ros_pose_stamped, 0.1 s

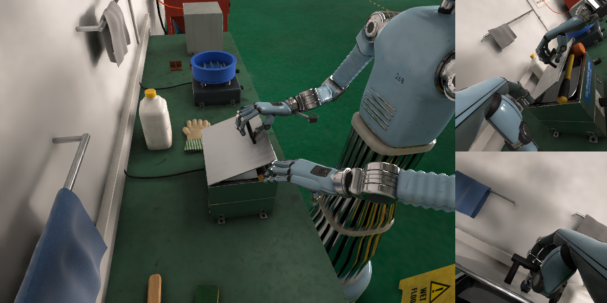R 493 -61 289, 46 23 -86, 88 0 47, 27, tips 17 69 124, 25 112 128, 7 112 127, -11 113 123, -27 116 106. L 430 214 303, 6 -8 -99, -65 75 -10, 108, tips 16 -23 127, 25 -155 127, 7 -155 127, -12 -156 123, -28 -156 103. Camera 681 676 887, -11 -73 -67, -99 15 0
right_pose: {position: {x: 0.4928, y: -0.0605, z: 0.2886}, orientation: {x: 0.662, y: 0.700, z: 0.250, w: 0.094}}
right_gripper: {position: 0.0267}
right_thumb: {thumb_x: 0.0171, thumb_y: 0.0692, thumb_z: 0.1235}
right_index: {index_x: 0.0253, index_y: 0.1124, index_z: 0.1277}
right_middle: {middle_x: 0.0069, middle_y: 0.1123, middle_z: 0.1273}
right_ring: {ring_x: -0.0112, ring_y: 0.1129, ring_z: 0.1226}
right_little: {little_x: -0.0275, little_y: 0.1160, little_z: 0.1060}
left_pose: {position: {x: 0.4297, y: 0.2140, z: 0.3033}, orientation: {x: -0.351, y: 0.935, z: -0.048, w: 0.017}}
left_gripper: {position: 0.1080}
left_thumb: {thumb_x: 0.0164, thumb_y: -0.0232, thumb_z: 0.1267}
left_index: {index_x: 0.0249, index_y: -0.1553, index_z: 0.1273}
left_middle: {middle_x: 0.0067, middle_y: -0.1554, middle_z: 0.1274}
left_ring: {ring_x: -0.0117, ring_y: -0.1556, ring_z: 0.1227}
left_little: {little_x: -0.0279, little_y: -0.1559, little_z: 0.1030}

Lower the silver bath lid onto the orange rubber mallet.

right_pose: {position: {x: 0.4926, y: -0.0605, z: 0.2881}, orientation: {x: 0.662, y: 0.701, z: 0.250, w: 0.094}}
right_gripper: {position: 0.0283}
right_thumb: {thumb_x: 0.0168, thumb_y: 0.0681, thumb_z: 0.1236}
right_index: {index_x: 0.0257, index_y: 0.1118, index_z: 0.1277}
right_middle: {middle_x: 0.0069, middle_y: 0.1125, middle_z: 0.1274}
right_ring: {ring_x: -0.0112, ring_y: 0.1128, ring_z: 0.1229}
right_little: {little_x: -0.0273, little_y: 0.1161, little_z: 0.1060}
left_pose: {position: {x: 0.4297, y: 0.2141, z: 0.3033}, orientation: {x: -0.351, y: 0.935, z: -0.048, w: 0.017}}
left_thumb: {thumb_x: 0.0164, thumb_y: -0.0231, thumb_z: 0.1266}
left_index: {index_x: 0.0248, index_y: -0.1546, index_z: 0.1277}
left_middle: {middle_x: 0.0068, middle_y: -0.1554, middle_z: 0.1275}
left_ring: {ring_x: -0.0117, ring_y: -0.1558, ring_z: 0.1226}
left_little: {little_x: -0.0282, little_y: -0.1556, little_z: 0.1031}
